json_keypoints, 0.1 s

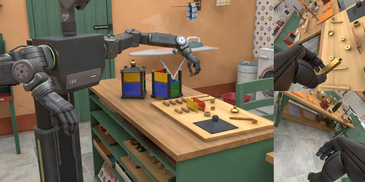R 416 -342 227, 0 0 -100, 94 34 0, 40, tips 13 13 104, 18 66 105, 3 66 106, -10 66 102, -23 68 92. L 257 725 182, 1 0 -100, -100 -5 -1, 8, tips 13 -31 103, 20 -51 105, 5 -52 104, -9 -35 47, -18 -35 43. Base. Camera 1133 -869 572, -61 74 -26, 78 63 -3
{"right": {"points": [416.1, -341.9, 346.6, 387.7, -352.4, 226.7, 444.3, -331.7, 226.6], "thumb": [12.6, 13.0, 104.2], "index": [17.6, 65.7, 105.4], "middle": [3.4, 66.0, 105.8], "ring": [-10.4, 66.1, 102.3], "little": [-23.2, 67.8, 91.9]}, "left": {"points": [256.8, 725.1, 302.1, 243.5, 724.1, 182.0, 271.4, 725.4, 182.1], "thumb": [12.6, -31.1, 102.9], "index": [19.8, -51.3, 105.2], "middle": [4.6, -51.8, 104.0], "ring": [-8.9, -35.3, 47.5], "little": [-18.1, -34.8, 43.2]}, "base": [0.0, 0.0, 0.000]}

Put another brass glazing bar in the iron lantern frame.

{"right": {"points": [416.2, -342.0, 346.6, 387.7, -352.5, 226.7, 444.4, -331.8, 226.6], "thumb": [12.7, 13.0, 104.1], "index": [17.6, 65.9, 105.3], "middle": [3.4, 65.9, 105.8], "ring": [-10.5, 66.8, 102.2], "little": [-23.0, 67.5, 91.9]}, "left": {"points": [186.9, 729.2, 331.1, 177.0, 728.6, 211.1, 197.0, 728.6, 211.1], "thumb": [13.4, -39.4, 99.9], "index": [19.4, -46.5, 103.0], "middle": [4.5, -47.5, 102.2], "ring": [-9.0, -35.5, 47.2], "little": [-17.8, -34.9, 43.3]}, "base": [0.2, -0.1, 0.000]}
